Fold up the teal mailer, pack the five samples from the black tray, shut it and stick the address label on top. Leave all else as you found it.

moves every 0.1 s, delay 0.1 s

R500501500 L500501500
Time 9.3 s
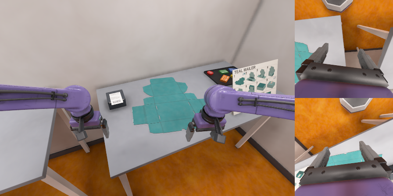C543 R555620320500600500400500491094e618543270 L446622323500600500400500491094e409520263 E495543

R500498500 L500498500
R500492500e500491500 L500492500e500491500
R500482500e500481500 L500482500e500481499
R500473500e500473499 L500473500e500473499
R500467499e500469498 L500468499e500470497
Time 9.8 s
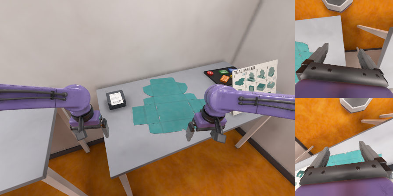C543 R555620320500600500400500491094e618543270 L446621323500600500400500491094e409520263 E495543

R500468499e500470498 L500469499e500470497
R500471500e500471499 L500471500e500471498
R500475500e500472500 L500474500e500472500
R500479500e500474502 L500479500e500474503
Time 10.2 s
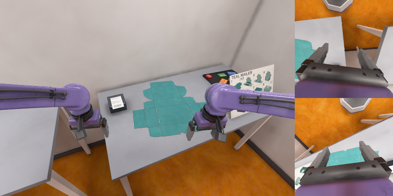C543 R555618320500600500400500491094e618542270 L446620323500600500400500491094e409520263 E495543

R500487500e500481502 L500487500e500481503
hold
hold
hold
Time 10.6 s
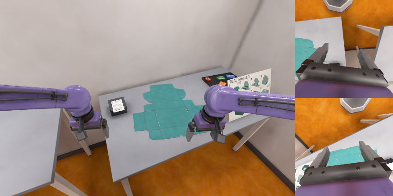C543 R555620320500600500400500491094e618543270 L446622323500600500400500491094e409520264 E495543

hold
L500500500 E498506
E492522
E486540
E484546
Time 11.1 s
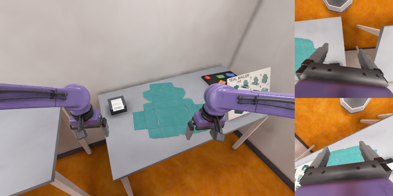C544 R555620321500600500400500490094e618542271 L445621323500600500400500490094e409520263 E494544

hold
hold
hold
hold
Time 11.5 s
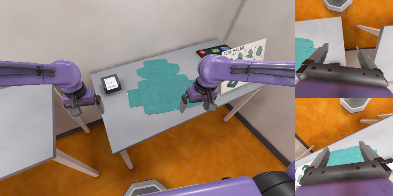C553 R550617326500600500401500485094e616539279 L440618322500600500401500485094e407517260 E491553

hold
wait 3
L501498499499504500500
L504492498498512499500
L506483496497524497500e481509496
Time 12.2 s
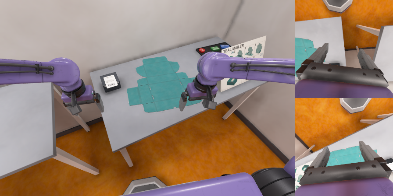C553 R549616326500600500401500485094e616539280 L440618321500600500401500485094e407517260 E491553

L506472495496537496500e471515493
L502461494496548495500e462522491
L494450495497557495500e459526488
L483443495499562496500e457530485
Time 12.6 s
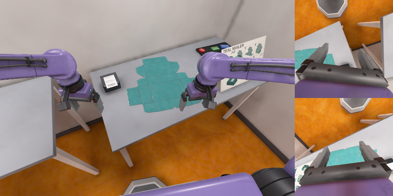C553 R549617326500600500401500485094e615539280 L442610320503600496402504519094e400520258 E491553

L471439496502564497500e458533482
L459440497504561498500e460534479
L451445497506556500500e465533479
L449453496506548501500e472529480
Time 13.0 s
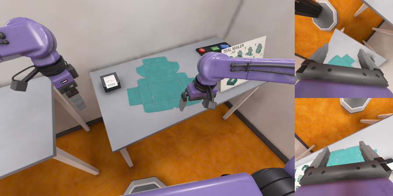C553 R549617326500600500401500485094e615539280 L435591319504600495436506577094e386531253 E491553

L455464496505538502500e479524483
L466476497504526503500e487516488
L480487498e493509494
L491495499501506502500
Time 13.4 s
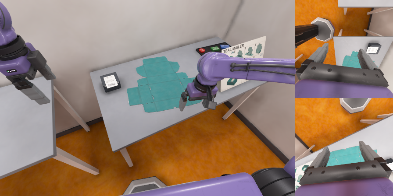C553 R549616326500600500401500485094e616539280 L421578318501600500478500598094e378539247 E491553

hold
hold
L500501500
hold
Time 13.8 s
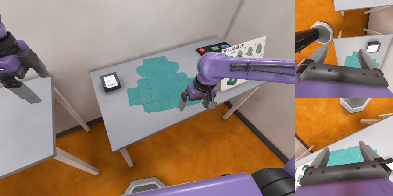C553 R549617326500600500401500485094e616539280 L418576317500600501484499599094e377540246 E491553

hold
hold
hold
L501502500
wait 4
R500500501500499500500
R500496503500494500500
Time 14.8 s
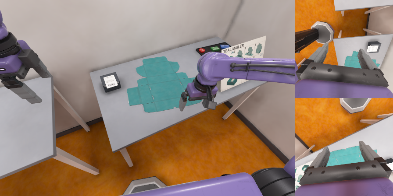C553 R549617326500600500401500485094e616539280 L418576317500600501484499599094e377540246 E491553

R500488507500486499500
R501479511500475498500e499501503
R501470515500465498500e499503504
R501462517499456498500e500504505
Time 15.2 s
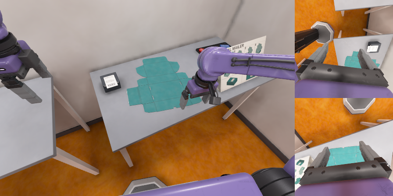C553 R549612328501600500405501468094e615539280 L418576318500600501484499599094e377540246 E491553

R502454518499449499500e498503506
R503449518499444499500e498503506
R504447516499441500500e498503506
R505448514499441501500e498503505
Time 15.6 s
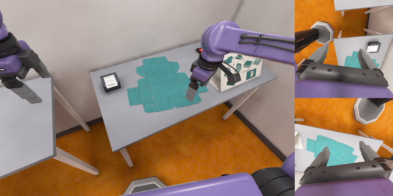C553 R550597334502600500437502422094e615540282 L418577317500600501484499599094e377540246 E491553

R506451511499444501500e498503505
R507456509500450501500e498502504
R506464507501459501500e499502503
R505474505501470501500e499501502
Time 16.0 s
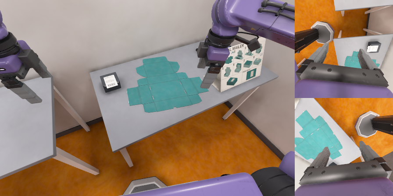C553 R552581338501600501493501400094e614541283 L418576317500600501484499599094e377540246 E491553

R503485503500482501500
R502494501500491500500
hold
R500501500
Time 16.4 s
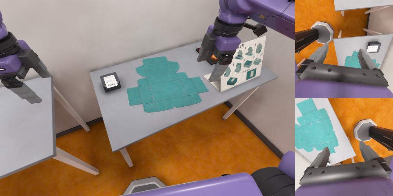C553 R553576339500600501514501401094e614541284 L418576317500600501484499599094e377540246 E491553

hold
hold
hold
hold
R500502500
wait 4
B500500495
B500500487
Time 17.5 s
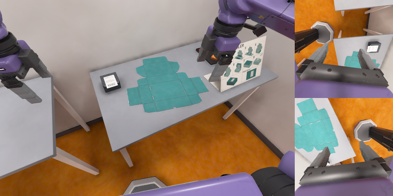C553 R553576339500600501515501401094e614541284 L418576317500600501484499599094e377540246 E491553

B500500475
R502501500 B500500464
B500500454
L502500501 B500500445
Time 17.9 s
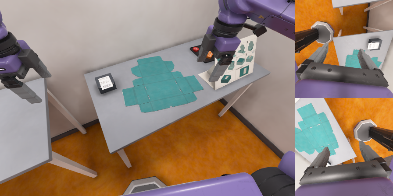C553 R553576339500600501515501401094e615541284 L418576318500600501484499599094e378540246 E491553

R502501499 B500500436
B500500429
L501501500 B500500423
B500500419
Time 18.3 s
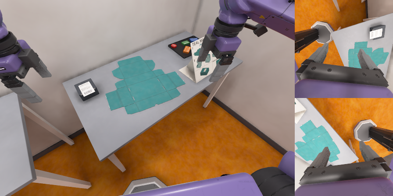C553 R554576339500600501515501401094e615542284 L418576318500600501484499599094e378540246 E491553

B500500415
L501501500 B500500413
B500500412
B500500413
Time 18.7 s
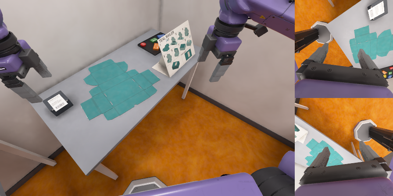C553 R554576338500600501515501401094e615542283 L419576318500600501484499599094e378540246 E491553

B500500416
B500500420
B500500425
L499501499 B500500432
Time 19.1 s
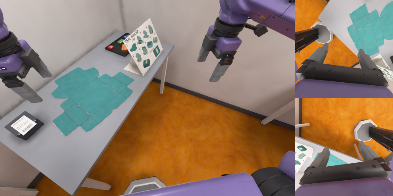C553 R553576338500600501515501401094e614542283 L419576318500600501484499599094e377540246 E491553

B500500440
B500500449
B500500458
R498501500 L499501499 B500500469
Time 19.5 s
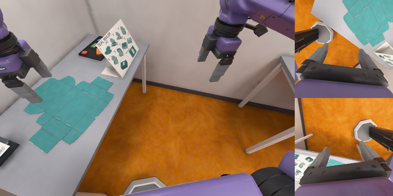C553 R553576338500600501515501401094e614542284 L418576318500600501484499599094e377540246 E491553

B500500480
L498501499 B500500491
R498501500 B504500497
B510500500
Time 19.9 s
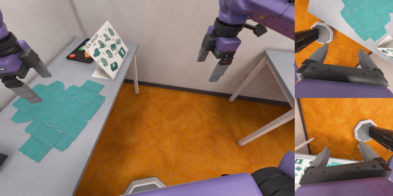C553 R553576339500600501515501401094e614542284 L418576318500600501484499599094e377540246 E491553

B519500501
B528500501
B536500500
B544500500
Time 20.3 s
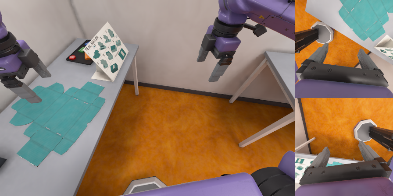C553 R553576339500600502515502401094e614542285 L418576318500600502484498599094e377540247 E491553

B551500500
B557500500
B563500500
B568500500
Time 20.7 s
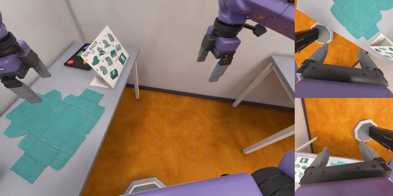C553 R553576339500600501515501401094e614542284 L418576318500600501484499599094e377540247 E491553

B572500500
B574500500
B576500500
B578500500
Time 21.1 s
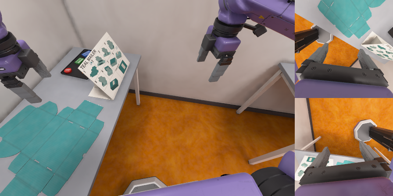C553 R553576339500600501515501401094e614541284 L418576318500600501484499599094e377540246 E491553

L500501499 B578500500
B577500500
B574500500
B571500500
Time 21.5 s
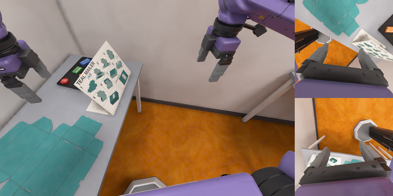C553 R553576339500600501515501401094e614541284 L418576317500600501484499599094e377540246 E491553

B567500500
B563500499
B557500499
B550500500
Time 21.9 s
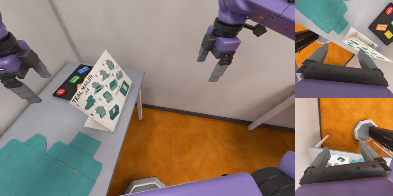C553 R553576339500600501515501401094e614541284 L418576317500600501484499599094e377540246 E491553

B543500500
B535500500
B527500500
B518500500
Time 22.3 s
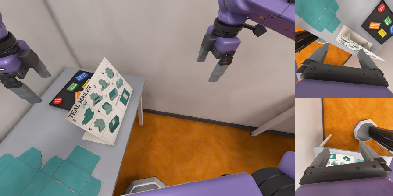C553 R553576338500600501515501401094e614541283 L418576317500600501484499599094e377540245 E491553

B510500500
B503500502
B500500509
B500500518
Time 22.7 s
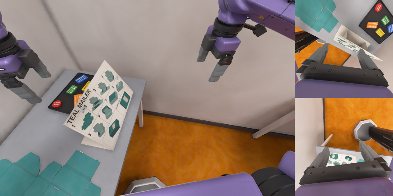C553 R553576338500600501515501401094e614541283 L418576317500600501484499599094e377540245 E491553

B500500528
R498501502 L498502501 B500500536
B500500545
L498501499 B500500553
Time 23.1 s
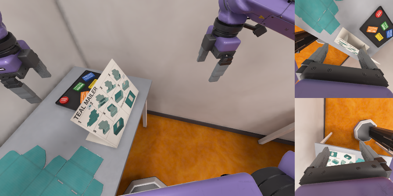C553 R553576339500600501515501401094e614541284 L418576317500600501484499599094e377540246 E491553

R499500499 B500500561
B500500567
L499501499 B500500573
R499501500 B500500578
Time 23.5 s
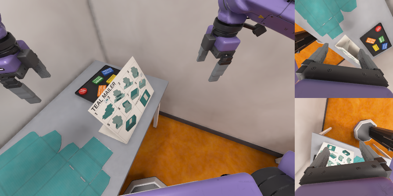C553 R553576339500600501515501401094e614541284 L418576317500600501484499599094e377540246 E491553

R499501500 B500500582
B500500586
R499501499 B500500588
B500500590
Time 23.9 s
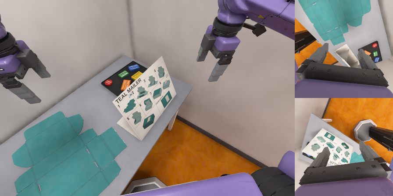C553 R553576339500600501515501401094e614541284 L418576317500600501484499599094e377540245 E491553

L500501499 B500500590
R500501500 L500501499 B500500589
B500500587
B500500585
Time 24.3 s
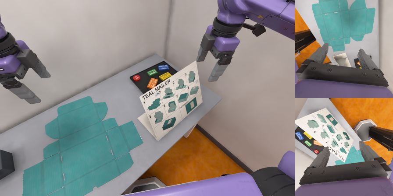C553 R553576339500600501515501401094e614541284 L418576317500600501484499599094e377540246 E491553

B500500582
B500500577
B500500571
B500500565
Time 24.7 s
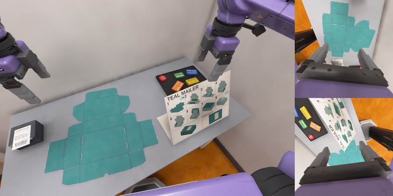C553 R553576339500600501515501401094e614541284 L418576317500600501484499599094e377540246 E491553

B500500558
L501501500 B500500550
R502501499 B500500542
L501501501 B500500534
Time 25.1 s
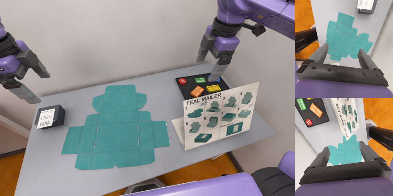C553 R553576339500600501515501401094e614541284 L418576317500600501484499599094e377540246 E491553

B500500525
L502500501 B500500515
R502501500
hold
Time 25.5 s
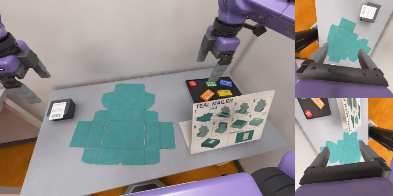C553 R553576339500600501515501401094e614541284 L418576317500600501484499599094e377540246 E491553

hold
hold
hold
hold
